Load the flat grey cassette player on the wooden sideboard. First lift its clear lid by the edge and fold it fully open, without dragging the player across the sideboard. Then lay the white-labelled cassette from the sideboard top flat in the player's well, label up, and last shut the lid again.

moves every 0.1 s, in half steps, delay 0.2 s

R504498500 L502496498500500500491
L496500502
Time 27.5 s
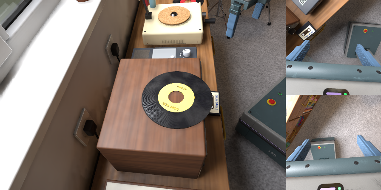C552 R635561566500600501580500560110e686540499 L561594378500600500579499561110e575513292

L486504504500498502482
L474508510502496502500
L460512513502494504472
L450518515502490506500
L442522519504488508491
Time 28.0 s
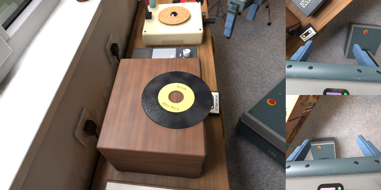C552 R635561566500600501580500560110e686540499 L557595380500600501578500562082e576517293

L436526521504484508500
L432528523506482510491
L428530525506478512500
L426532525508476514490
L426534523508472514500
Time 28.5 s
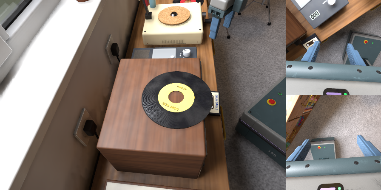C552 R635561566500600501580500560110e686540499 L542602385493600504569502572055e581531299

L428536523508470516491
L430538521508470518500
L436538519508468518491
L440538517510468518500
L446536515510466518500
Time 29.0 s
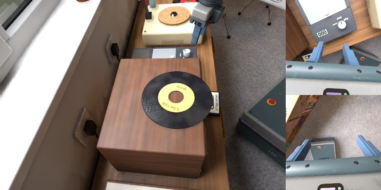C552 R635561566500600501580500560110e686540499 L528609389482598507554504584036e585543308

L452536513510466518500
L458534511510468518500
L464532507510468518500
L470528506508470518500
L476524504508472516500
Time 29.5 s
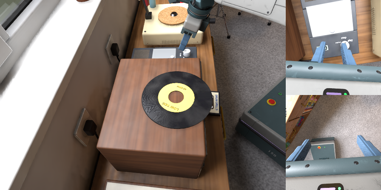C552 R635561566500600501580500560110e686540499 L518617391469595508533502595036e589551315

L482522504506476514500
L486518502506480512500
L490514500504484510500
L494508500504488506500
hold
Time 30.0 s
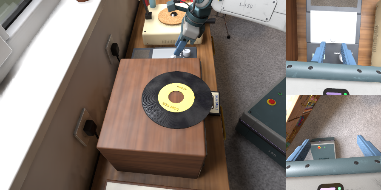C552 R635561566500600501580500560110e686540499 L513622392459591506516500599036e592556320

hold
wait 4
L504494498
hold
hold
hold
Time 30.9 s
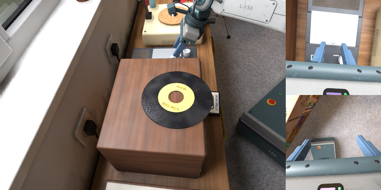C552 R635561566500600501580500560110e686540499 L513623392458591506513499599036e593556320

L500500500500500500497
L498504502500500502495
L494512502
L492518502
L490522502500500500500
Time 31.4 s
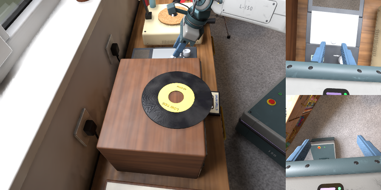C552 R635561566500600501580500560110e686540499 L512624392458590506513499599031e593557321

L488522502500500500497
L488524502
L490522502
L492518502
L494514500
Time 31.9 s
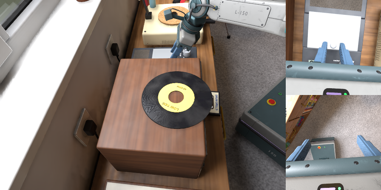C552 R635561566500600501580500560110e686540499 L509629393458591506513499599028e593559325

hold
L500502498
hold
hold
L502496500500500500497
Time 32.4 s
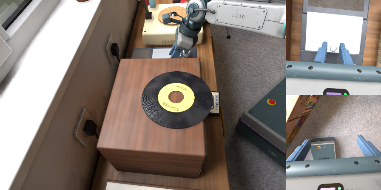C552 R635561566500600501580500560110e686540499 L508632393458590506513499599028e593560327

L502496500500500500496
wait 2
L502496500500500500497
hold
L502496500500500500497
hold
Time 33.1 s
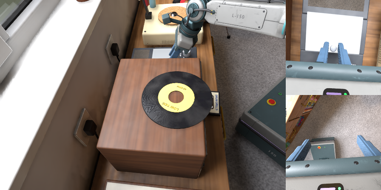C552 R635561566500600501580500560110e686540499 L508632393458591506513499599021e593560327

L502496500500500500497
hold
L502498500500500500497
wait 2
L502498500500500502496
L502498500500500502508
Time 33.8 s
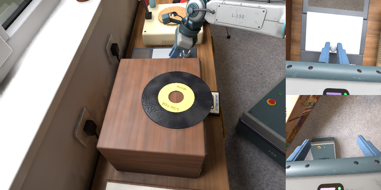C552 R635561566500600501580500560110e686540499 L508632393458591506513499599015e593560327

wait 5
L502496500
L502492500500500498500
L500490500
L500486500498500496500
L498484500
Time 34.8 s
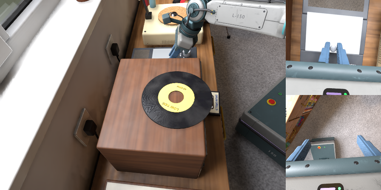C552 R635561566500600501580500560110e686540499 L508631393458591506513499599016e593560327

L498482500500500496500
L498482500500500496500
L498482500500500496500
L496484500500500496500
L496484500500500496500
